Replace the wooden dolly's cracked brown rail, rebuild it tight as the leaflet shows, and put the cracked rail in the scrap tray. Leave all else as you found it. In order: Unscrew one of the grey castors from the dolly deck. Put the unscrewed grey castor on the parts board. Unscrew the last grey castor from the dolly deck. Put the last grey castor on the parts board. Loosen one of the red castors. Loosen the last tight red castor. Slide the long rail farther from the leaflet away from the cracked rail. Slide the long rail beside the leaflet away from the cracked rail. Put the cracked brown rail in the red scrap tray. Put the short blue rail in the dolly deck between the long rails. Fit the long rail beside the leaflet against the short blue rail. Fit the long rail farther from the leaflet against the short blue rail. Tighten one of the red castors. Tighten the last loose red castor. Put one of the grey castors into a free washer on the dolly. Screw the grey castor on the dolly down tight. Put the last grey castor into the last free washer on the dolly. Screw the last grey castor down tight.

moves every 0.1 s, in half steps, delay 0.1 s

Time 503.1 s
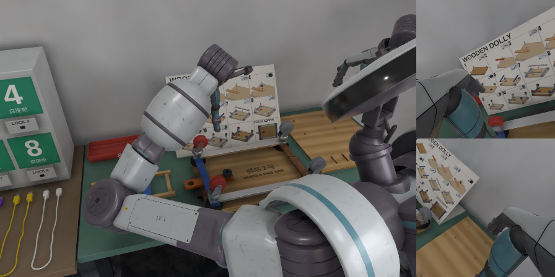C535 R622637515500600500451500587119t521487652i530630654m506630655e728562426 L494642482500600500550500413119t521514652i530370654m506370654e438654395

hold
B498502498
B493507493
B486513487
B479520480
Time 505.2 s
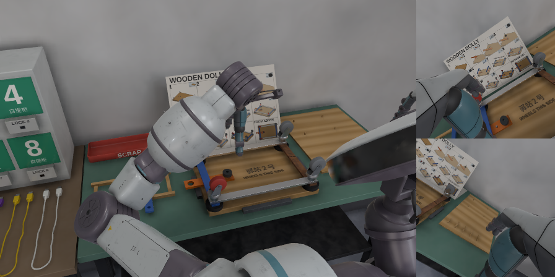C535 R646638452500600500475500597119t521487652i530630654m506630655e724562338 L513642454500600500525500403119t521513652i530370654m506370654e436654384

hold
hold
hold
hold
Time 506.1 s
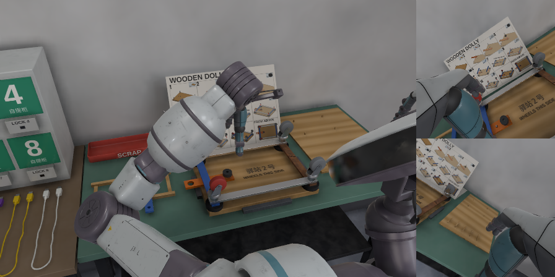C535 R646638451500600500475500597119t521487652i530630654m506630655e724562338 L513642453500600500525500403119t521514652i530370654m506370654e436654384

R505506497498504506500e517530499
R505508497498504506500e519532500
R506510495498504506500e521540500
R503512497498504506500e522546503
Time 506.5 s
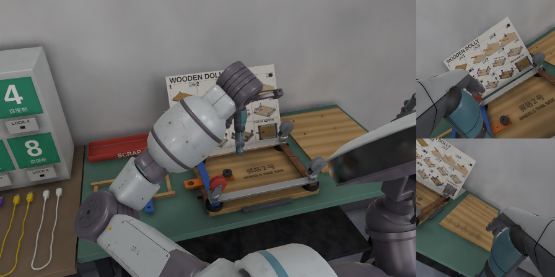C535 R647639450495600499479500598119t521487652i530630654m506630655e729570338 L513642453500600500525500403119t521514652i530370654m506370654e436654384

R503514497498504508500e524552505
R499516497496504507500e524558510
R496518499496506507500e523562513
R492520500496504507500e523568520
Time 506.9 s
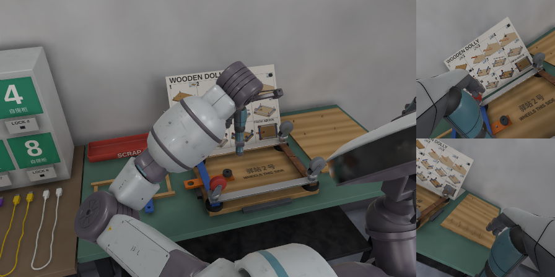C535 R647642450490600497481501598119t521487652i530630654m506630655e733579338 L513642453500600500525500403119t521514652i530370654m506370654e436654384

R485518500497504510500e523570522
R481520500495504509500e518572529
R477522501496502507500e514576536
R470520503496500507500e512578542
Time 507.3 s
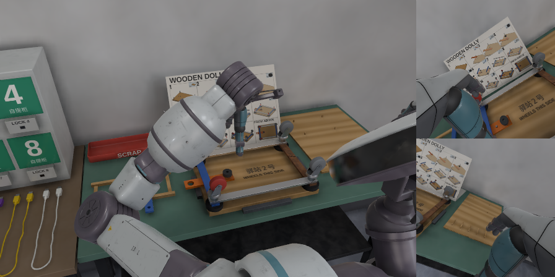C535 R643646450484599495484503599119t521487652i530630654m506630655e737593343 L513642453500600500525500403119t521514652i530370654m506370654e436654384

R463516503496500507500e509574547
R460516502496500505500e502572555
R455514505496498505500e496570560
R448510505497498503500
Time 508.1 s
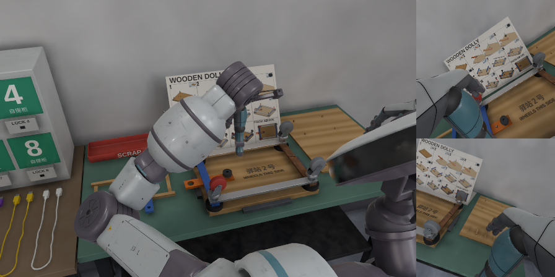C535 R624651451478597489482507598119t521487652i530630654m506630655e736620366 L513642454500600500525500403119t521514652i530370654m506370654e436654384

R436494503501496498500
R432490502499496496500e461522586
R430486501502494494500e457512585
R439488500502496492500e457504577
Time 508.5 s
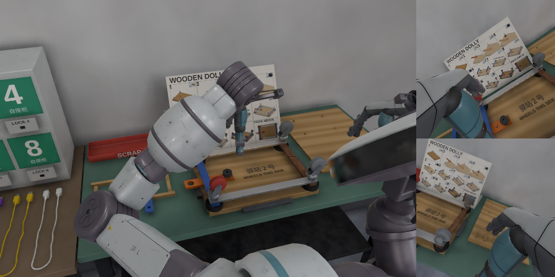C535 R612649452481597488479507598119t521487652i530630654m506630655e730627382 L513642454500600500525500403119t521514652i530370654m506370654e436653384

R442484497502496492500
R444482497505496491500e455492570
R448482499505496491500
R451482495505498491500e457480558
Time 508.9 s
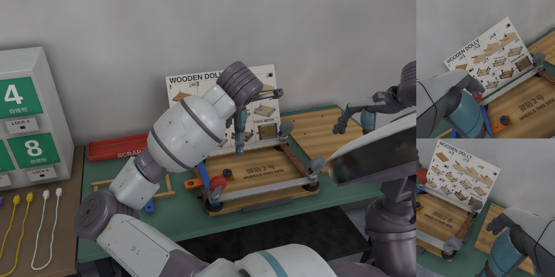C535 R599646452487599491476506597119t521487652i530630654m506630655e718626401 L513642454500600500525500403119t521514652i530370654m506370654e436653384

R456482495505498491500
R459480496507498492500e460474546
R464482495507498492500
R468482494507498492500e466472535
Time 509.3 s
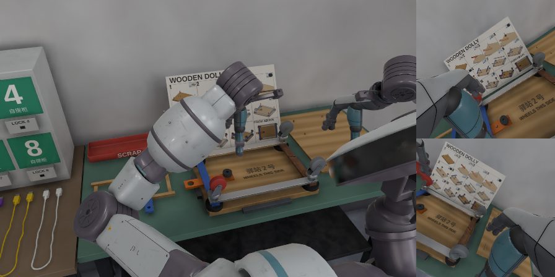C535 R592642451493600494476504597119t521487652i530630654m506630655e712623409 L513642454500600500525500403119t521514652i530370654m506370654e436653384

R472486495506498494500
R476486497506500494500e475478526
R482488497504500495500
R484490497504500495500
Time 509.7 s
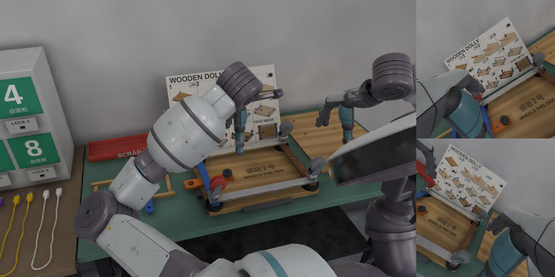C535 R586640450498600499475501597119t521487652i530630654m506630655e706619415 L513642453500600500525500403119t521514652i530370654m506370654e436653384

R488492498
R492496498e492490506
hold
hold
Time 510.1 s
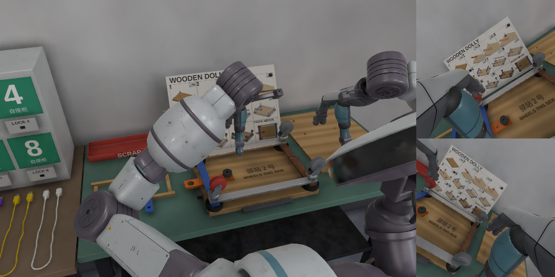C535 R584638450499600500475500597119t521487652i530630654m506630655e702616418 L513642454500600500525500403119t521514652i530370654m506370654e436653384

hold
hold
R496512501t500501501i500499501m500498500
R492522500t500505501i500495501m500495500
R489530501501500498500t500508501i500492501m500492500
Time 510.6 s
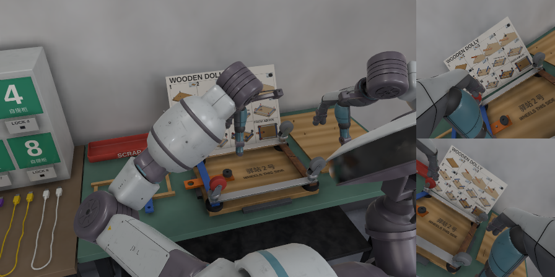C535 R584639450499600500475500597119t521487652i530630654m506630654e702616418 L513642453500600500525500403119t521514652i530370654m506370654e436653384

R489530503t500510501i500491500m500490500
R488530505t500511501i500495499m500489500
R489530503t500511500i500497498m500489500
R489530501t500511500i500496499m500489500
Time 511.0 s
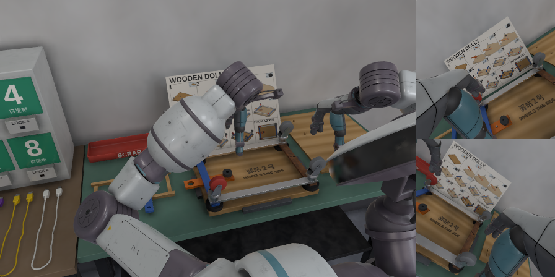C535 R582645450500600500475500597099t522498653i530617656m506619654e701619420 L513642454500600500525500403119t521514652i530370654m506370654e436653384

R489528503t500511500i500493500m500489500
R487528502t500511500i500490500m500489500e496506505
R489526501t500510500i500489500m500490500
R494516500t500502500i500490500m500495500
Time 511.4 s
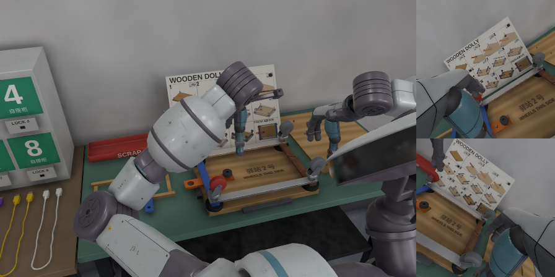C535 R579651451500600500475500597076t522511653i530610655m506605654e699621421 L513642453500600500525500403119t521514652i530370654m506370654e436653384

Rt500502500i500496500m500496500
Rt500502500i500496500
Rt500502500i500499500
R500500500t500509499i500493499m500496499
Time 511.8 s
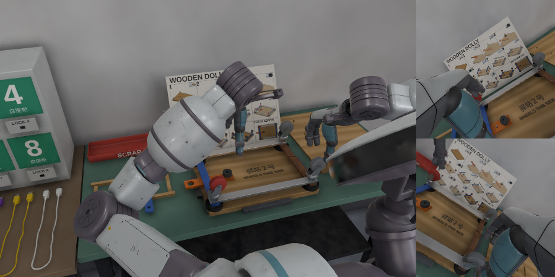C535 R579653451500600500475500597063t522516653i530600655m506598655e699622421 L513642453500600500525500403119t521514652i530370654m506370654e436653384

R500504500t500501500i500498500m500497500
R500514500t500503500i500495500m500495500
R502522501t500503500i500495500m500496500
R500528500m500495500
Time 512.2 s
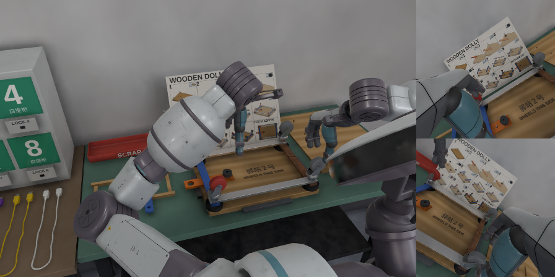C535 R579655451500600500475500597054t522520653i529596655m506594654e699622421 L513642453500600500525500403119t521514652i530370654m506370654e436653384

R500528500t500504500i500495500m500496500
R500528500t500504500
R502526501i500498500m500499500
R503528499t500499500
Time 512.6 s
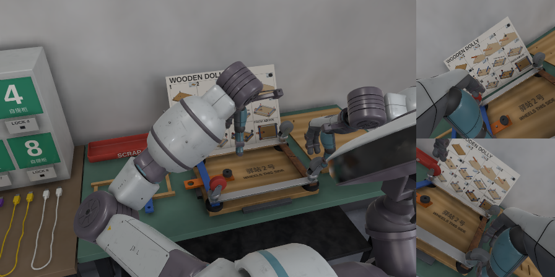C535 R579661451500600500475500597044t522526653i529590655m506590654e700626420 L513642453500600500525500403119t521514652i530370654m506370654e436653384

R500524500t500499500
Rt500506499i500495499m500498500
Rt500501500i501500500m499500500
R500500500t500502500i500499500
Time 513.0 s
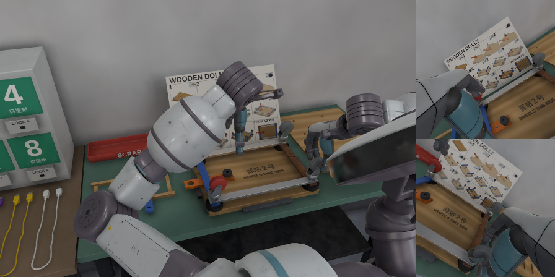C535 R579664451500600500475500597040t522527653i529587654m506589654e700627420 L513642454500600500525500403119t521514652i530370654m506370654e436653384

Rt499498500i500502500m500501500
Rt500502500i500498500m500497500
Rt500504500i500496500m500495500
hold
Rt500504500i500496500m500495500
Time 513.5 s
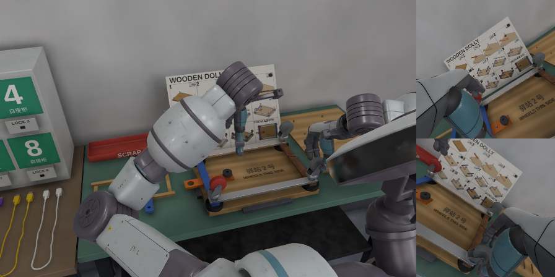C535 R579664451500600500475500597036t522530653i530586654m505586654e700627420 L513642454500600500525500403119t521514652i530370654m506370654e436653384

Rt500503500i500496500m500495500
Rt500503500i500496500m500495500
Rt500503500i500496500m500495500
Rt499504500i500496500m500495500
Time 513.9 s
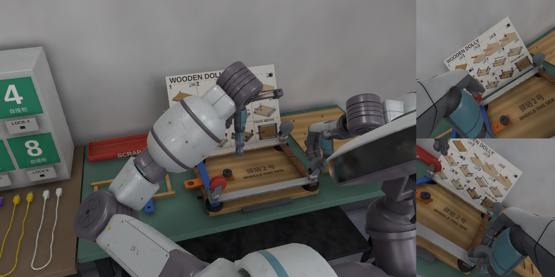C535 R579664451500600500475500597027t522533653i530581654m505580654e700627420 L513642453500600500525500403119t521514652i530370654m506370654e436653384

Ri500496500m500495500
Rt500499500i500496500m500495500
Rt500502500i500499500m500499500
Rt501513497i500493498m501496498
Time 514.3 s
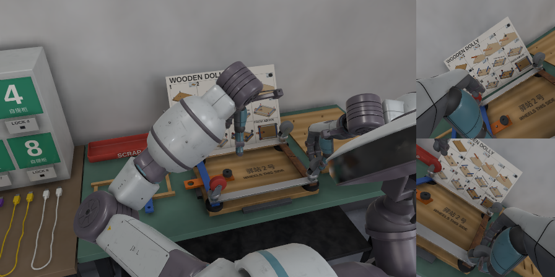C535 R579664451500600500475500597022t522534653i530577655m505576655e700627420 L513642454500600500525500403119t521514652i530370654m506370654e436653384

R501500498t502524493i500488496m501494497
Rt503528490i500484494m501491496
Rt502526491
Rt502527491i499484494m500489495
Rt502526491
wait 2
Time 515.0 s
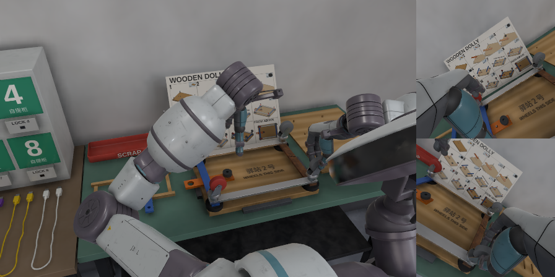C535 R579664451500600500475500597017t522538653i530575654m505576654e700627420 L513642453500600500525500403119t521514652i530370654m506370654e436653384

R501500503500484500500
R501500504500468500500e526496477
R500498506502462501500
R498498506501460503500
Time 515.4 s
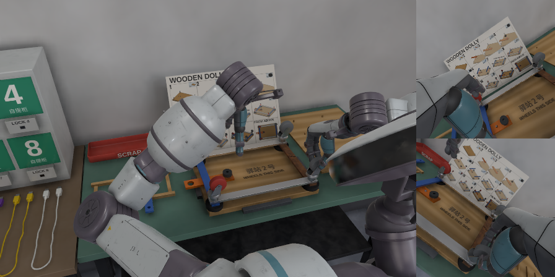C535 R579664451500600500462500593017t524537653i529575654m505575654e703627418 L513642453500600500525500403119t521514652i530370654m506370654e436653384

R498500506499460502500
R498500506499460502500
R496500505500460500500
R496500507502460501500
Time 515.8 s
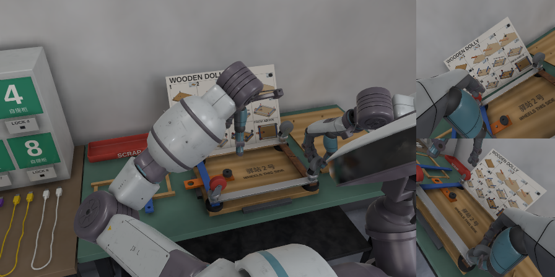C535 R578664452500600500436500576017t524537653i529575654m505574654e708628413 L513642453500600500525500403119t521514652i530370654m506370654e436653384

R496500505499460502500t499527491m501491497e512498487
R498500506499460502500
R496500505499460502500
R497500503500460500500
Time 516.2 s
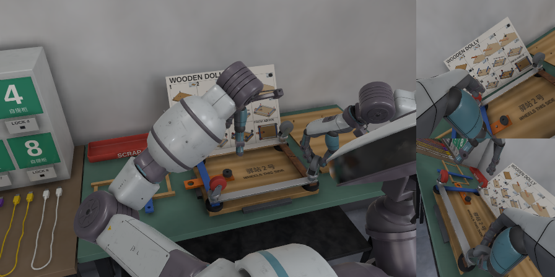C535 R578664452500600500417500556017t523537653i530575654m506575655e710628411 L513642453500600500525500403119t521514652i530370654m506370654e436653384

R497500503500460500500
R497500503499460502500
R497500503499460502500
R497500503499464502500e491500510
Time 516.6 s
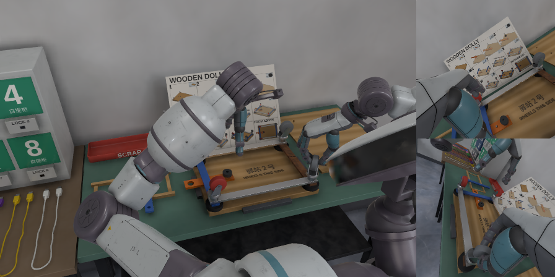C535 R577664453500600500406500534017t523538653i530575654m506575655e709629412 L513642453500600500525500403119t521514652i530370654m506370654e436653384

R497500503500476500500
hold
hold
hold
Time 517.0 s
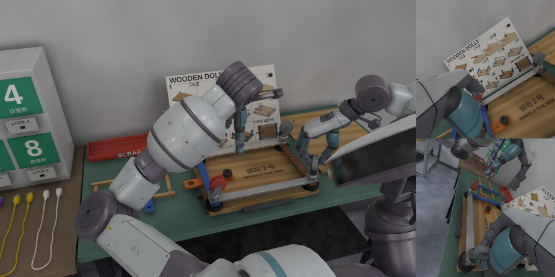C535 R577664453500600500402500520017t522538653i530575654m506575655e708629413 L513642453500600500525500403119t521514652i530370654m506370654e436654384

R499502504500484500500
R497502503500470500500
R497500503499462502500
R497500503499462502500t499527491i500485495m501490495
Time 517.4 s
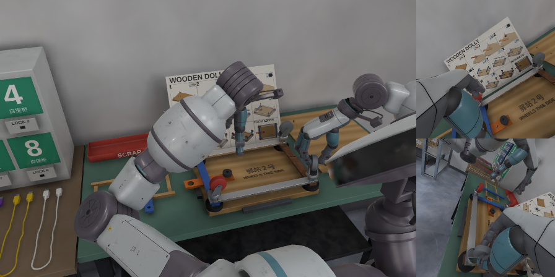C535 R577664453500600500400500507017t522538653i530575654m506575655e707630414 L513642453500600500525500403119t521514652i530370654m506370654e436654384

R497500503500462500500
R497500503500462500500
R497500501498460499500e472502523
R497500501498460499500
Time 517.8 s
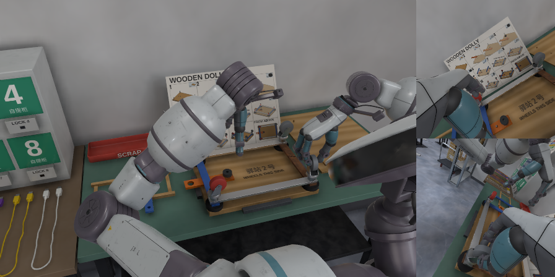C535 R576664453499600500403499477017t522538653i530576654m506576655e701632419 L513642453500600500525500403119t521514652i530370654m506370654e436653384

R497500501500462500500
R496500501500462500500
R496500501501462498500
R496500501501462498500
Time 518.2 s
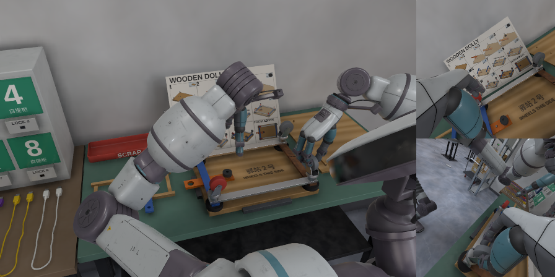C535 R576664453500600500412500452017t522539653i530576654m506576655e695634424 L513642453500600500525500403119t521514652i530370654m506370654e436653384

R496500501500462500500e465502525
R497500501498460499500
R496500501498460499500
R496500499501460498500
